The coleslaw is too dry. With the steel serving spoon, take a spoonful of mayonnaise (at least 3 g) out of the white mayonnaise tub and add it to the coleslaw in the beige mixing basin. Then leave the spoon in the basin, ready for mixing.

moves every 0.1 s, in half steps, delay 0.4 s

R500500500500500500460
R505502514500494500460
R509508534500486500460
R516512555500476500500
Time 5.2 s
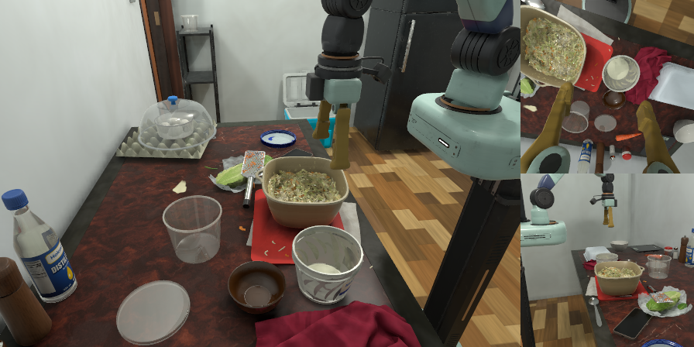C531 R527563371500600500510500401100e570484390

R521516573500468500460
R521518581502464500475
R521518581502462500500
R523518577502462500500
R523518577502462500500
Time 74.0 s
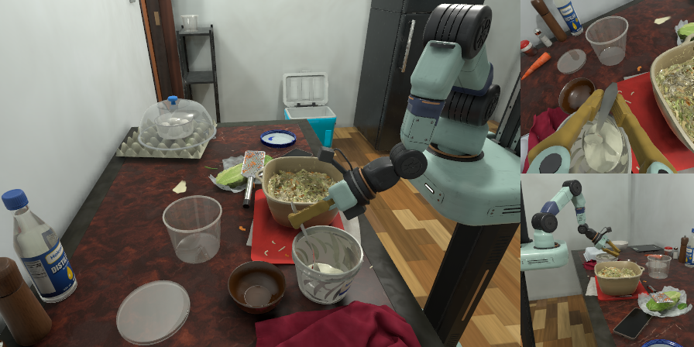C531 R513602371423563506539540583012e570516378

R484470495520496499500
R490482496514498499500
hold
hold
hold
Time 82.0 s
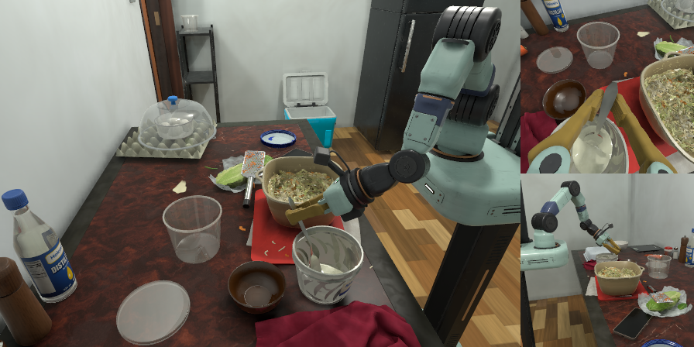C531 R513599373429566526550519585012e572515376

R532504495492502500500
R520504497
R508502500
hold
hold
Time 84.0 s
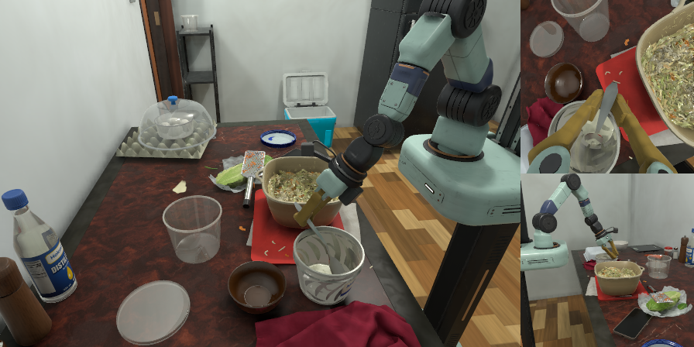C531 R518604376449586506559530575012e571510386

R500502502500500498500
R496502504498500490500
R490502506497498484500
R488502504495498482500
R488504502493496480500
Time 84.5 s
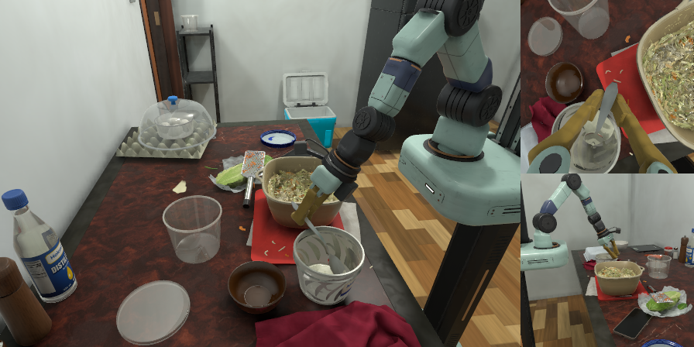C531 R517604376452588503560530574012e570510388

R488504500493496476500
R486506497491494472500
R484510491491492466500
R484512489489490464500
R486512489489490466500
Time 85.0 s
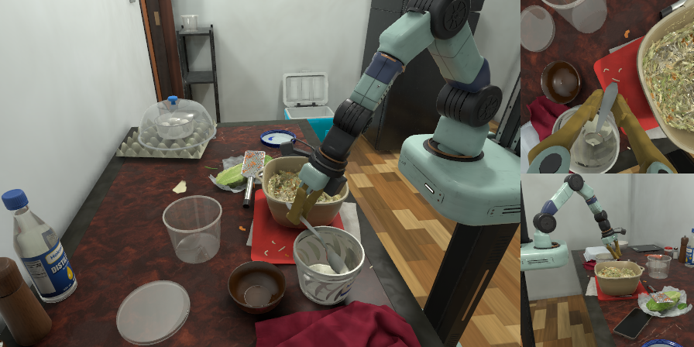C531 R514604377465593500563524574012e567511391

R490508490493492476500
R496504496498496488500
R500500500498500498500
R500498500
hold
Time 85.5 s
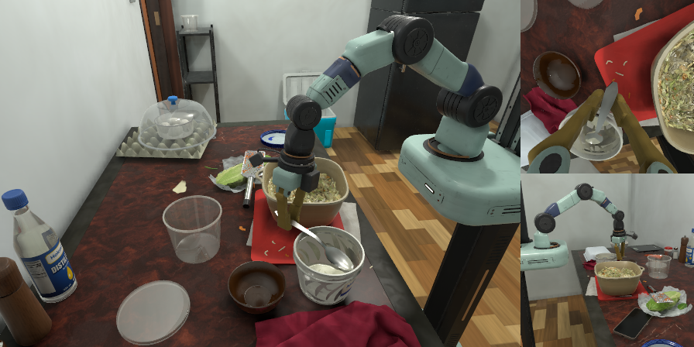C531 R510607375494599490563512577012e556522393

hold
R496494502506500506500
R492484504515500515500
R492476502521498521500
R492474500521498523500
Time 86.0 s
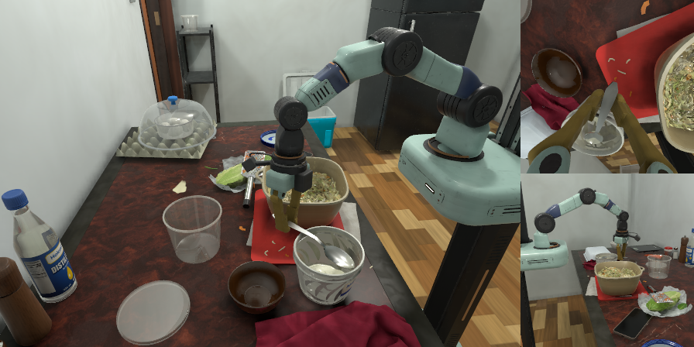C531 R510607375499599488562510577012e554526393

R494474500521500525500
R494476500521500525500
R496478498521498523500
R498478496521498523500
R498484494521496525500
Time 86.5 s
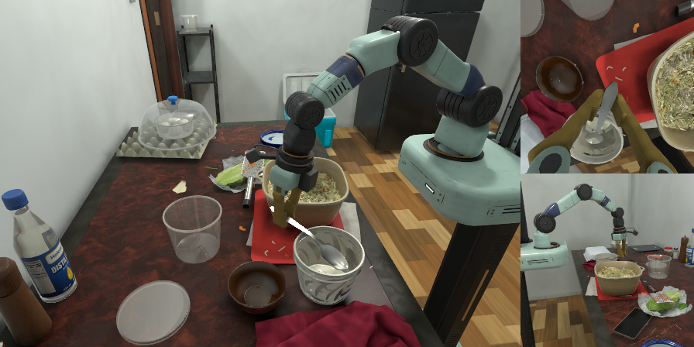C531 R508603375486599501561508579012e559520390

R498494490519492527500
R498500488519488529500
R498504488519486529500
R500504490513490522500
hold
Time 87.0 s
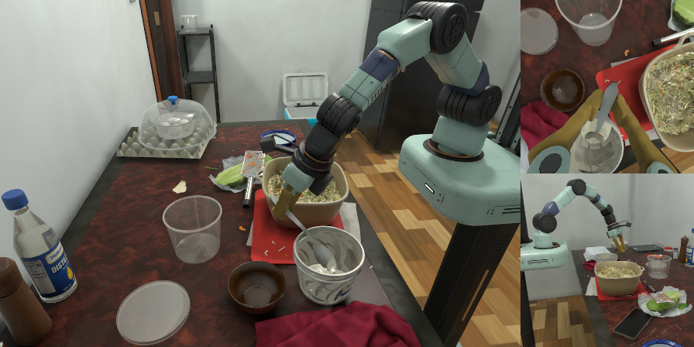C531 R507597375463591519557506582012e565515384

hold
R500500500500500500500
R512506490506498508500
R523514481510496512500
R521518481504494502500
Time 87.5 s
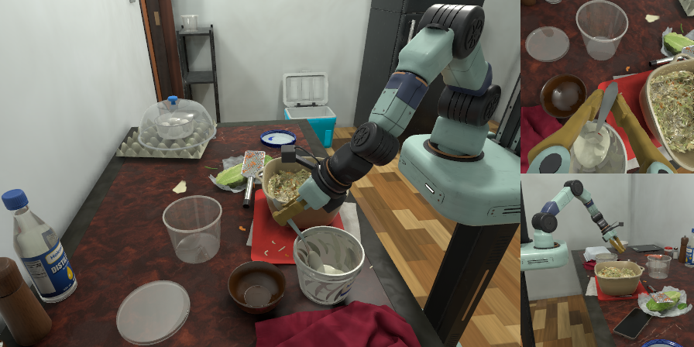C531 R507598372444578527549505587012e568516379

R512518488495494486500
R506520492491494478500
R506518492491494480500
R513510485495494486500
R517502483500496492500
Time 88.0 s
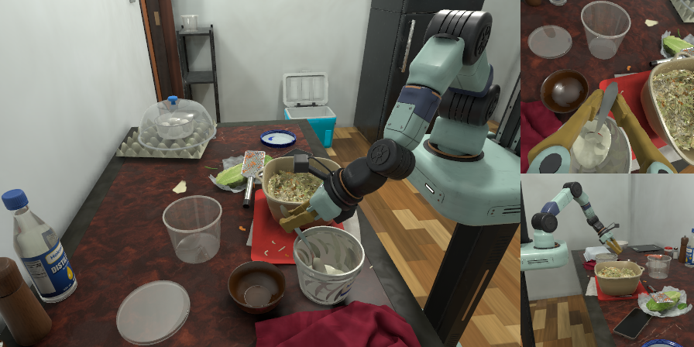C531 R510601369440575528546504589012e570518375

R508502492498498490500
R494502502493498486500
R486504507491500482500
R486504507491500482500
R488504506491500484500
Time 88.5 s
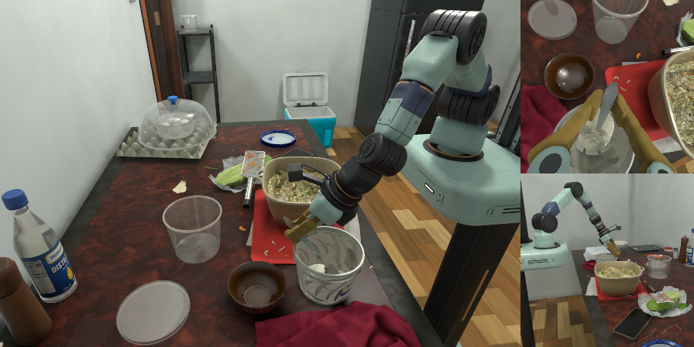C531 R513604365450584522542501591012e569518376

R490500504491500486500
R490500504491500484500
R490500506491500482500
R490500510491504482500
R492498512491506484500
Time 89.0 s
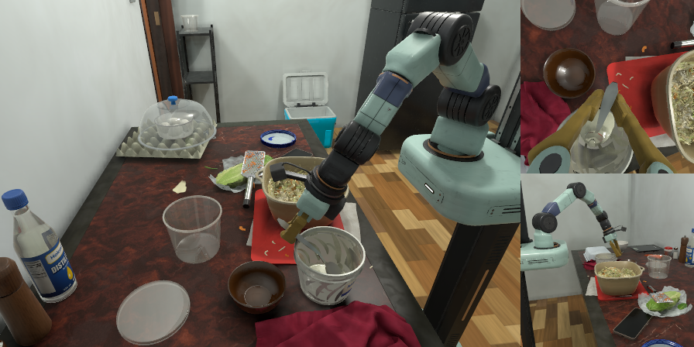C531 R510605367464592515542502591012e564519380

R496498508496504490500
hold
hold
R500500500500500500500
hold
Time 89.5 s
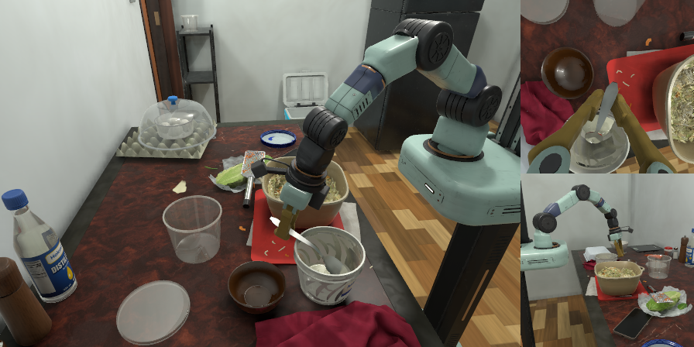C531 R508605369478597508545503589012e560522384

hold
hold
hold
R502492504498506510500
R504486508499510522500
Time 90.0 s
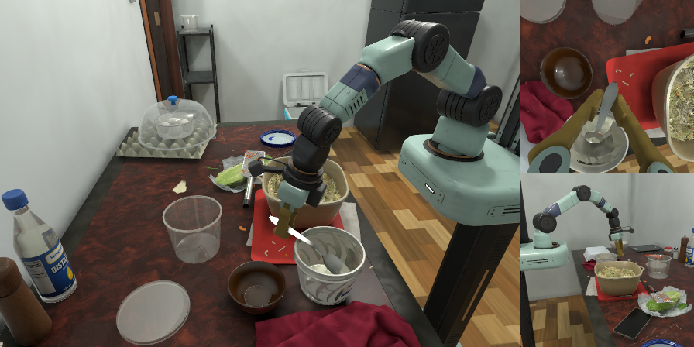C531 R508605369479597508545502589012e560522384

R508482510499510528500
R510482508499512528500
R512484508499512526500
R512488506499512526500
R512490506499512528500
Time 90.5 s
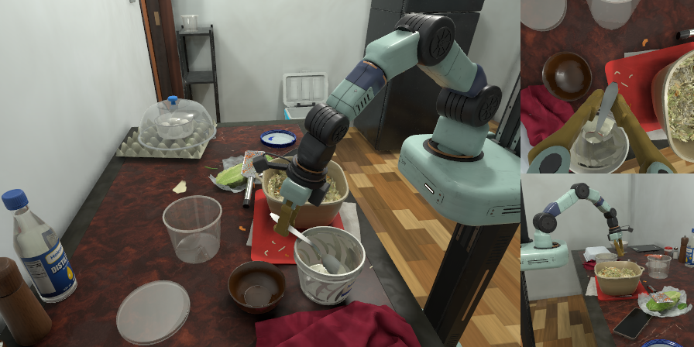C531 R508604370472596508548507587012e562519384

R514492505499512528500
R516492505497512528500
R516494503497512528500
R516496501497512528500
R514500501499510526500
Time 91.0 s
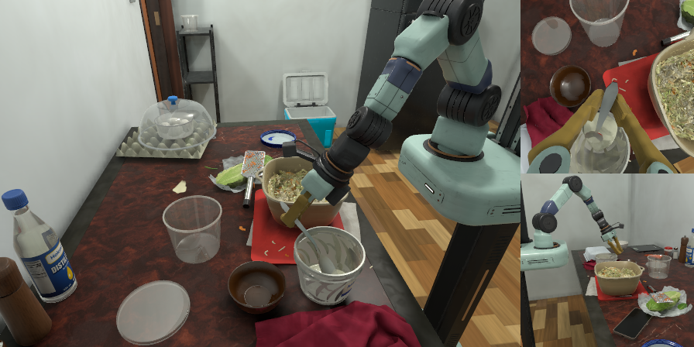C531 R511600371449585512554520582012e570512384

R508514496499506516500
R502526490
R501520484504492494500
R503508482509482486500
R505504486511480478500
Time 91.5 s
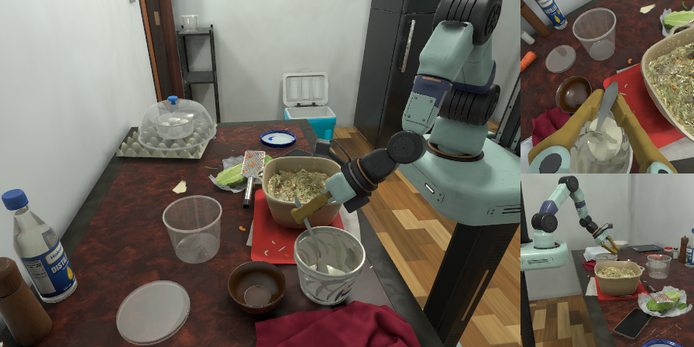C531 R516598372431570517554535576012e574512378

R502506492513482473500
R496506498515484473500
R492506504513486473500
R484504511507486472500
R478502513501486470500
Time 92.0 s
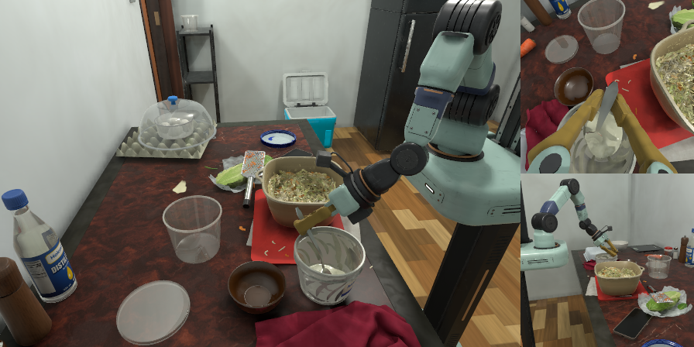C531 R517602368434574515550527582012e573514377

R478498513493492474500
R482496511489500480500
R490496510491508484500
R494500510491512486500
R496502510491514486500
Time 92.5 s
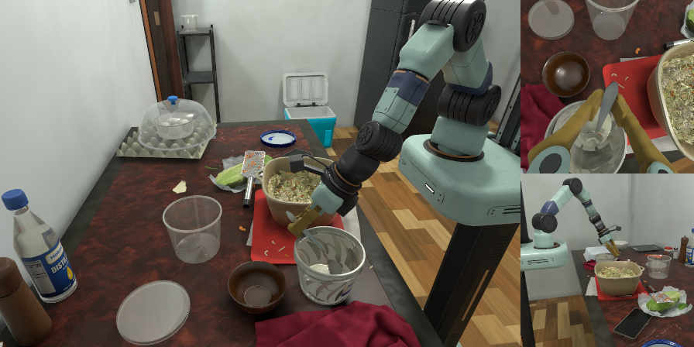C531 R514604370454587514543508590013e569514381

R498502512491514486500
R498502512491514486500
R498502512491514486500
R498502510491514484500
R498502508491514486500
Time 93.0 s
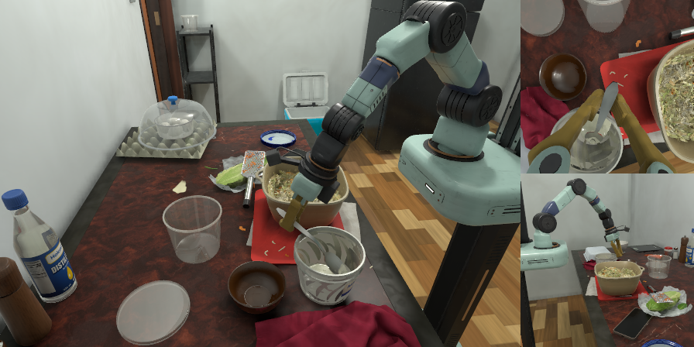C531 R511604373468594508550510586013e564515386

R500502504494508492500
R500500502498502496500
R500500500
hold
hold
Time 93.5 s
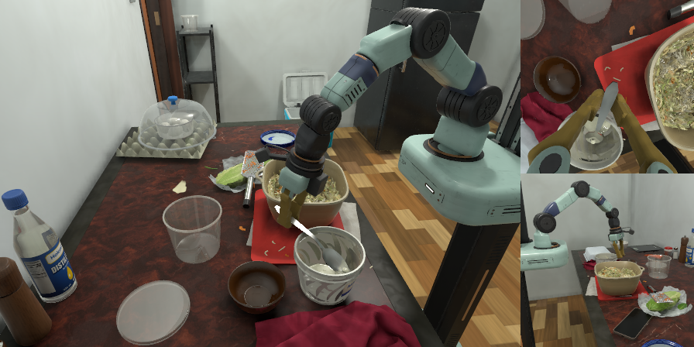C531 R510604375482598503562509578013e561518389

hold
hold
hold
hold
R494494508494504494500
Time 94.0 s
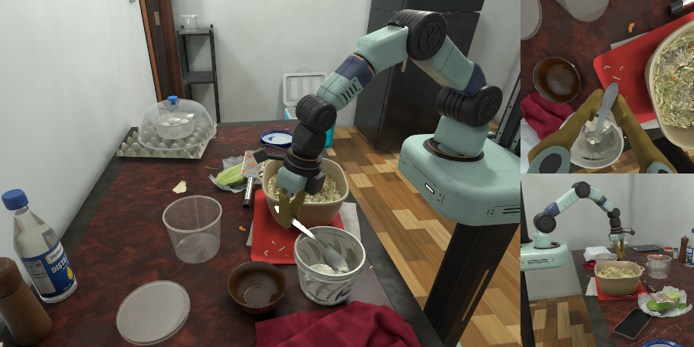C531 R510604376483599503563509577013e560519389

R489486518488510488500
R487476531485516485500
R490468542485524485500
R498466558492530488500
R509468570500532494500
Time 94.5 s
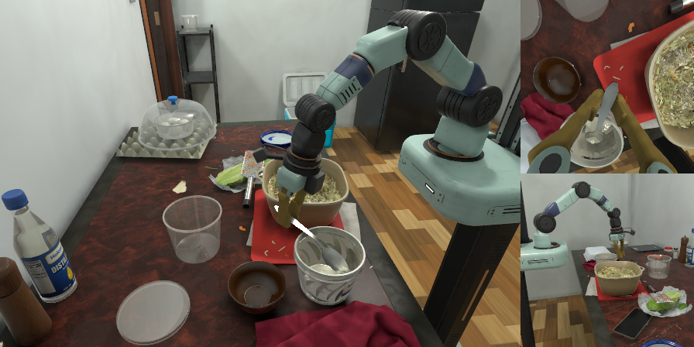C531 R510604376485599501564509576013e560519390

R513476580504528498500
R515484585504524498500
R517490587504520498500
R517494585504516498500
R515496583504514500500
